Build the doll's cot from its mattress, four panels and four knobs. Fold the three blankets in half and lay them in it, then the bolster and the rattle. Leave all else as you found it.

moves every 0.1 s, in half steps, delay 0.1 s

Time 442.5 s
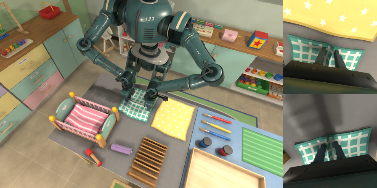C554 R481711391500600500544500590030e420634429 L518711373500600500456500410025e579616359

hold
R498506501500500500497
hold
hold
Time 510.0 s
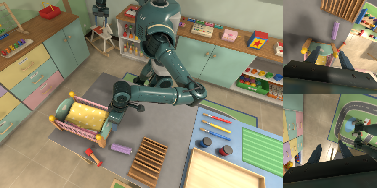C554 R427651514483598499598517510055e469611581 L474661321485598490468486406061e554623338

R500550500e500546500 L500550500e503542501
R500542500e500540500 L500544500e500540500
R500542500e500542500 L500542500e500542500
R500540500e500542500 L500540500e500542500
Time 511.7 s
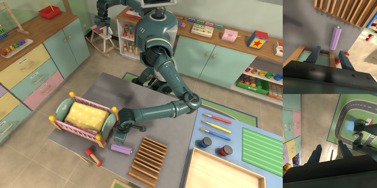C554 R427665514483598499598518510055e469626581 L477688310482598500471495405061e556641339

L514548459510498503500e492504496
L506522481e497502499
Le501506502
hold
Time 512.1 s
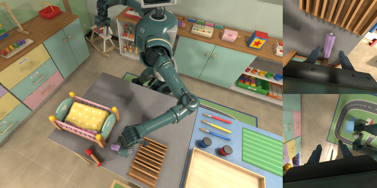C554 R427665514483598499598518510055e469626581 L479696304480598506472500404061e555642338

hold
L498502501500500500503
L491516503
L482532508500500500493
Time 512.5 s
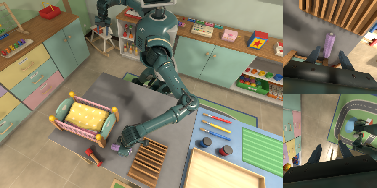C554 R427665514483598499598518510055e469626581 L479697304480598505472500404063e555642339

L482542508
L485546507501500502491
L489548504
L491544503500500500500
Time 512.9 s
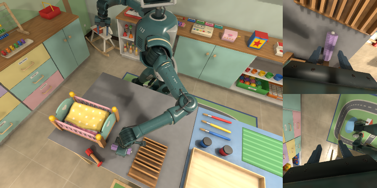C554 R427665514483598499598518510055e469626581 L475705305480598506472500404055e552642337

L494526502
hold
hold
hold
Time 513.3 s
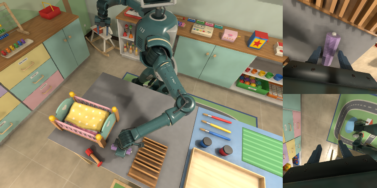C554 R427665514483598499598518510055e469626581 L474711306480598506472500404055e550642336

L500502500500500500495
Le501508502
L500500500
L500498500500500500495
hold
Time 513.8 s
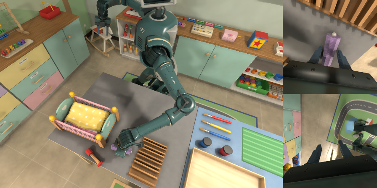C554 R427665514483598499598518510055e469626581 L474711306480598506472500404050e551643337

L500500500500500500495
hold
L500500500500500500495
hold
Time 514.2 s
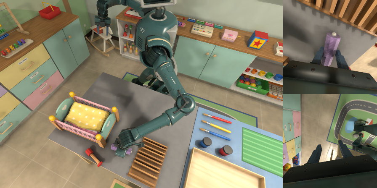C554 R427665514483598499598518510055e469626581 L474711306480598506472500404040e551643337

L500500500500500500495
hold
L499502498500500500495
hold
L500500500500500500495
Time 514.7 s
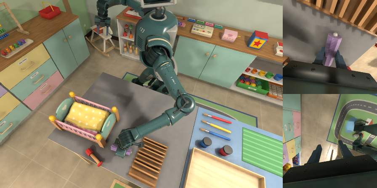C554 R427665514482598499598518510055e469626581 L474711306480598506472500404033e550643337

L500500500500500500504
hold
hold
L502464499
L503428497
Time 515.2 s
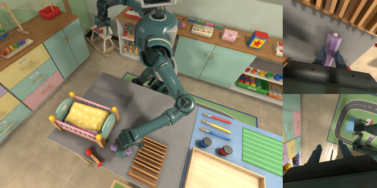C554 R427665514483598499598518510055e469626581 L474711306480598506472500404032e551643337

L504412499500498500500e510494503
L499412503500494500500e505500503
L496412506500490500500e497498499
L492414509502486499500
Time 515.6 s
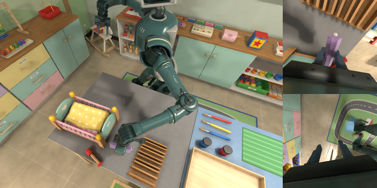C554 R427665514483598499598518510055e469626581 L475694305479598505474500403032e553642337

L489416512502478499500
L486420515500472500500
L479432518500470500500e482494491
L473448520500468500500
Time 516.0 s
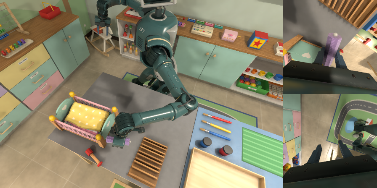C554 R427665514483598499598517510055e469626581 L473676308479598502489500401032e551639336

L465460522500466500500
L462468525500466500500
L459474529500466500500
L457478529500466500500
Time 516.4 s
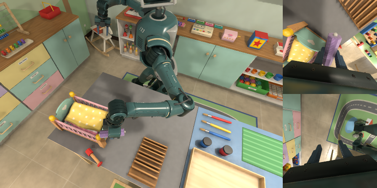C554 R427665514483598499598518510055e469626581 L466666313479598497513500401032e545637334

L453482529500466500500
L453486529501466502500
L451492531501466502500
L451496531500466500500
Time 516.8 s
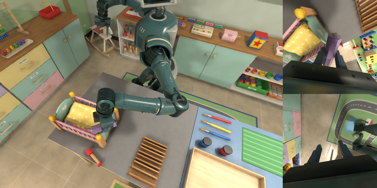C554 R427665514483598499598518510055e469626581 L456662319481598492538500408032e537633331

L452500533500466500500
L454504532500466500500
L455506534501466502500
L453508535501466502500
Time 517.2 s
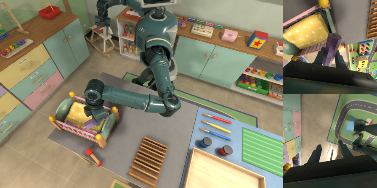C554 R427665514482598499598518510055e469626581 L446662326484598487560500420032e527629329

L451510536500466500500
L449512536500466500500
L443516538500466500500
L438520540500468500500
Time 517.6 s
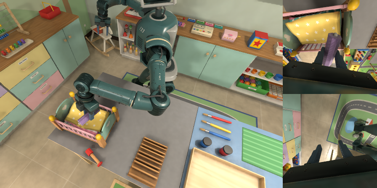C554 R427665514483598499598518510055e469626581 L436664333487598484578500438032e515626329

L434524541501472502500e423482516
L433530540501476502500e426482519
L438542534501480502500
L442556528500486500500
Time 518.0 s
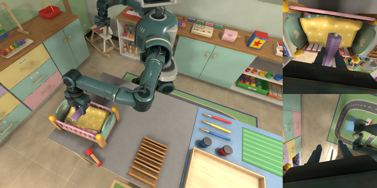C554 R427665514482598499598518510055e469626581 L422669342491598481590500456032e499622332

L447566524500490500500
L455564522
L474540515501498502500
L491514505
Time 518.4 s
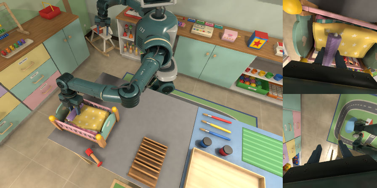C554 R427665514483598499598518510055e469626581 L411682347493598481593500463032e487624337

L500500500
hold
L500502500
L501510502
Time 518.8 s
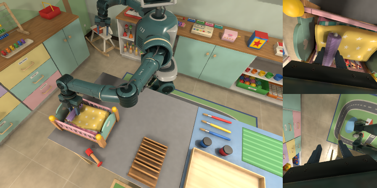C554 R427665514482598499598518510055e469626581 L409684348492598481593501464032e486624337

L501518504
L501524504
L501524504
L501524504
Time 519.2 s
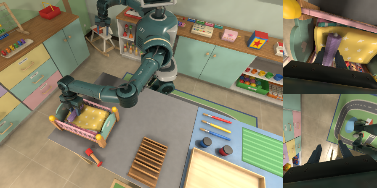C554 R427665514483598499598518510055e469626581 L410687348492598481593500464032e485625337

L503522503
L503516501
hold
hold
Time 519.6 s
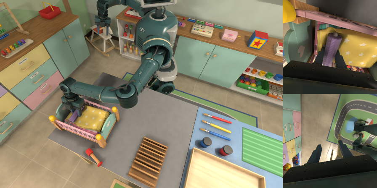C554 R427665514482598499598518510055e469626581 L410691349491598481593501464032e485626338

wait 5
L504504499499500498514
hold
L502502499499500498516
hold
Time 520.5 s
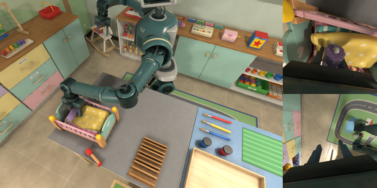C554 R427665514483598499598518510055e469626581 L410691349492598481593501464047e485627338

hold
L500498500
hold
hold
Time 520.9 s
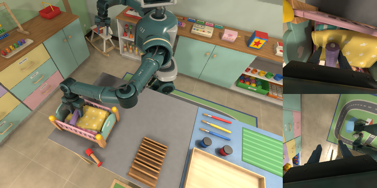C554 R427665514483598499598518510055e469626581 L410691349492598480593500464050e485626338

hold
hold
L501478502500500500504
L501454504
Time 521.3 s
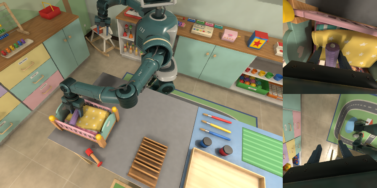C554 R427665514483598499598518510055e469626581 L410691349492598481593500464050e485626338

L502444506500500500497
L501450504
L501468502
hold
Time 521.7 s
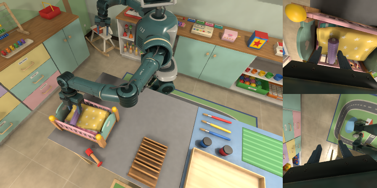C554 R427665514483598499598518510055e469626581 L410680350492598481593500463051e486624337

hold
hold
hold
L500500500
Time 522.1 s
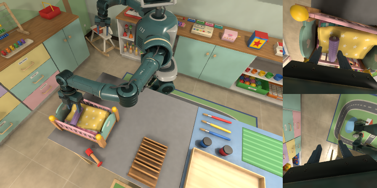C554 R427665514483598499598518510055e469626581 L410679350492598481593500464051e486624337

hold
hold
hold
L509470484500514500500
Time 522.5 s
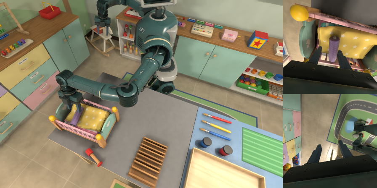C554 R427665514483598499598518510055e469626581 L410679350492598481593500464051e486624337

L518440466498528501500
L524432458498534501500
L526446459498536501500
L524468460498536501500
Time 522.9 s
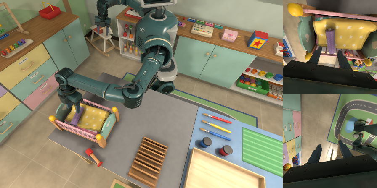C554 R427665514482598499598518510055e469626581 L414669344489598481586500449051e492622335

L526486459498534501500
L528494459498534501500
L528496457498534501500
L529498456498534501500
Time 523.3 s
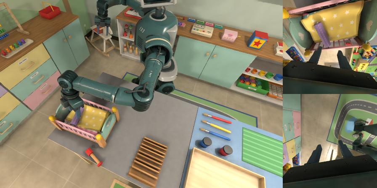C554 R427665514483598499598517510055e469626581 L419665336483597484570500428051e501623332

L531498456499536503500
L531498456499536503500
L531498456498534501503
L529498456500534500500
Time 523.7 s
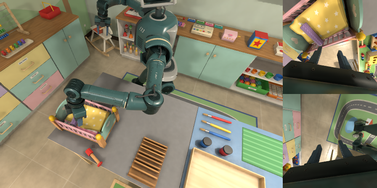C554 R427665514483598499598518510055e469626581 L426664326478597488549500413051e511625330

L529498456501534502496
L532500457499534503500
L530500458499536503500
L528500459500536500505
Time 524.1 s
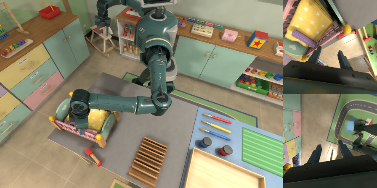C554 R427665514483598499598518510055e469626581 L432664317475596494525500403054e519627329

L528500457500534500500
L526500459499534503500
L524502460499536503500
L524504460499536503500e505508503
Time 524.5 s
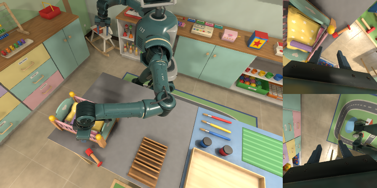C554 R427665514483598499598518510055e469626581 L438664308472596500499500400049e523628329

L524508460501534502500e503508501
L525510462501534502500
L523512463501536502503
L523518463501536502500
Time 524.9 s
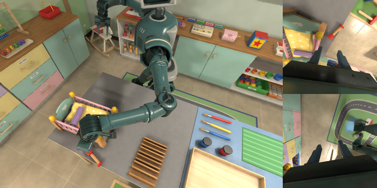C554 R427665514482598499598518510055e469627581 L443665300472596508474500404049e524629329

L521524463501534502497
L517530463501534502500
L512540466501534504500
L506564473501530504500
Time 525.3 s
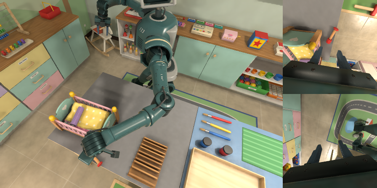C554 R427665514482598499598518510055e469627581 L448670292473595516450500413046e521628329

L499586479501524502500
L497596486501516502500e465502501
L497592492501510502500e467504503
L500558494500504500503e480504503
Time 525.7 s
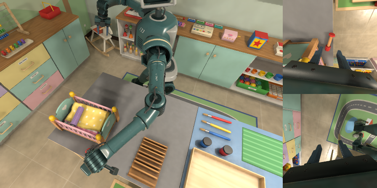C554 R427665514483598499598518510055e469626581 L448687287474594522435500424046e514629329

L501522497e494502500
L500500500498500501497e504500499
L500498500e504500499
Le500500500
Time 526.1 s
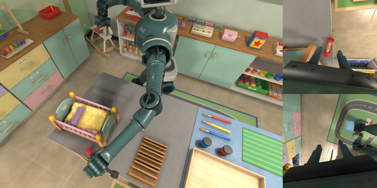C554 R427665514483598499598518510055e469626581 L448694287474594522434500425045e511629330

hold
hold
hold
L492514509
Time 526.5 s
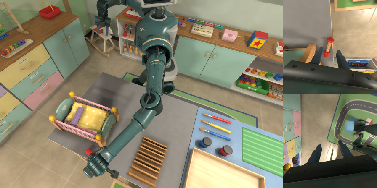C554 R427665514483598499598518510055e469626581 L448694287474594522434500425044e511629330

L484530516502500499503
L483538518
L484536516500500500495
L487536513
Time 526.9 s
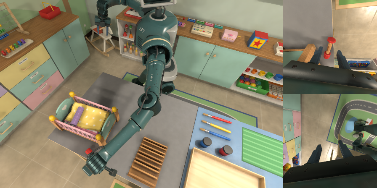C554 R427665514483598499598517510055e469626581 L445700290475594523434501425046e509630330

L487538511500500500495
L489540510
L490538508
L495524504
